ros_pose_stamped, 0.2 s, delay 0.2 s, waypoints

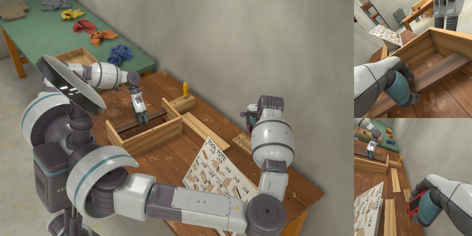R 718 -219 434, 0 0 -100, 64 77 0, 33, tips 4 30 150, 31 79 153, 7 89 155. L 578 486 93, -1 5 -100, 13 99 5, 43, tips 22 -28 153, 30 -91 155, 6 -92 154. Base. Camera -249 -894 1500, 47 58 -66, 77 -64 -1
right_pose: {position: {x: 0.7181, y: -0.2186, z: 0.4336}, orientation: {x: -0.341, y: -0.940, z: 0.002, w: 0.001}}
right_gripper: {position: 0.0331}
right_thumb: {thumb_x: 0.0035, thumb_y: 0.0303, thumb_z: 0.1503}
right_index: {index_x: 0.0312, index_y: 0.0788, index_z: 0.1533}
right_middle: {middle_x: 0.0075, middle_y: 0.0888, middle_z: 0.1547}
left_pose: {position: {x: 0.5783, y: 0.4864, z: 0.0932}, orientation: {x: -0.067, y: -0.997, z: -0.024, w: 0.005}}
left_gripper: {position: 0.0430}
left_thumb: {thumb_x: 0.0218, thumb_y: -0.0282, thumb_z: 0.1530}
left_index: {index_x: 0.0297, index_y: -0.0913, index_z: 0.1545}
left_middle: {middle_x: 0.0061, middle_y: -0.0917, middle_z: 0.1542}
base: {forward: 0.0000, left: 0.0000, turn_left: 0.000}

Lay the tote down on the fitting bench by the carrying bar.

right_pose: {position: {x: 0.7176, y: -0.2189, z: 0.4346}, orientation: {x: -0.336, y: -0.942, z: -0.004, w: 0.001}}
right_gripper: {position: 0.0186}
right_thumb: {thumb_x: 0.0186, thumb_y: 0.0760, thumb_z: 0.1335}
right_index: {index_x: 0.0288, index_y: 0.0545, index_z: 0.1436}
right_middle: {middle_x: 0.0066, middle_y: 0.0688, middle_z: 0.1471}
left_pose: {position: {x: 0.5790, y: 0.4925, z: 0.0839}, orientation: {x: -0.065, y: -0.998, z: 0.004, w: 0.008}}
left_gripper: {position: 0.0285}
left_thumb: {thumb_x: 0.0263, thumb_y: -0.0758, thumb_z: 0.1347}
left_index: {index_x: 0.0291, index_y: -0.0589, index_z: 0.1443}
left_middle: {middle_x: 0.0065, middle_y: -0.0731, middle_z: 0.1482}
base: {forward: -0.0003, left: -0.0005, turn_left: 0.000}
